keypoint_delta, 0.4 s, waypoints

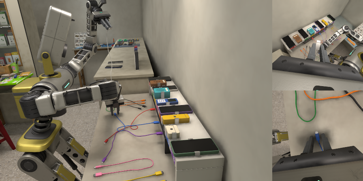R -170 594 1129, -8 97 24, 96 0 29, 27. L -175 77 1281, 52 65 -56, -74 1 -68, 15. Base. Camera 610, -2 37 93, 100 6 0

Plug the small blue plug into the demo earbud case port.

R501502501 L500500500511500510489500490 B500500500
